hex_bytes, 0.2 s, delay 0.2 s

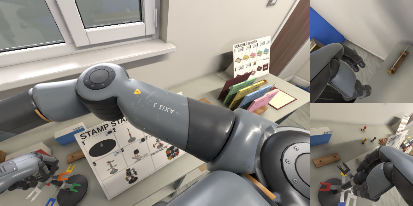R -333 420 110, 0 100 -1, 57 1 82, 29, tips 16 24 123, 26 70 125, 6 69 125, -14 42 56. L -549 360 -16, 0 100 0, -8 0 100, 42, tips 16 -18 123, 26 -76 124, 6 -76 124, -13 -40 67. Base. Camera 622, 0 72 70, 100 0 0

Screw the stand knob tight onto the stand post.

80080080080080080090A8008008007F97EE8038007F38038007FE810800800800800800800910800800800800800800800800800800800800800800800
